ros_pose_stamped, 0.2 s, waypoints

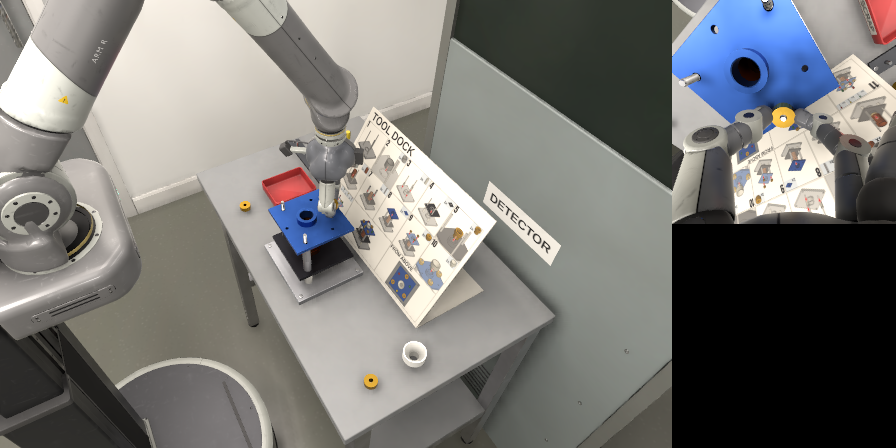R 561 25 1002, 0 0 -100, 63 78 0, 22, tips 0 -24 175, 30 125 157, 0 21 177, -30 122 159. Base. Camera 211 -651 1792, 31 58 -75, 88 -48 -1
pose: {position: {x: 0.5613, y: 0.0247, z: 1.0016}, orientation: {x: 0.335, y: 0.942, z: -0.001, w: 0.000}}
gripper: {position: 0.0218}
thumb: {thumb_x: 0.0000, thumb_y: -0.0244, thumb_z: 0.1755}
index: {index_x: 0.0303, index_y: 0.1246, index_z: 0.1571}
middle: {middle_x: 0.0000, middle_y: 0.0207, middle_z: 0.1772}
ring: {ring_x: -0.0303, ring_y: 0.1220, ring_z: 0.1594}
base: {forward: 0.0000, left: 0.0000, turn_left: 0.000}

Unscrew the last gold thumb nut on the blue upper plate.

pose: {position: {x: 0.5614, y: 0.0247, z: 1.0015}, orientation: {x: 0.106, y: 0.994, z: -0.001, w: 0.001}}
gripper: {position: 0.0069}
thumb: {thumb_x: 0.0000, thumb_y: -0.0185, thumb_z: 0.1735}
index: {index_x: 0.0303, index_y: 0.1257, index_z: 0.1560}
middle: {middle_x: 0.0000, middle_y: 0.0132, middle_z: 0.1745}
ring: {ring_x: -0.0303, ring_y: 0.1275, ring_z: 0.1537}
base: {forward: -0.0002, left: 0.0000, turn_left: 0.000}
